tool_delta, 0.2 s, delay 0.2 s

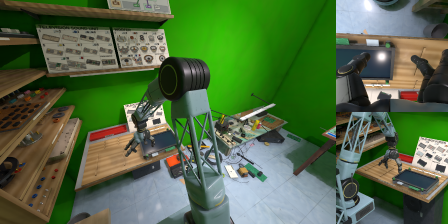R -184 688 577, -2 100 -1, -91 -2 -40, 112, tips 0 -72 176, 30 125 157, 0 64 178, -30 125 157. Base. Camera 838, 0 54 84, 100 0 0

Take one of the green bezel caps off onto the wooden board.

R502494515497500500471t500513500i500500500m500482499r500500500
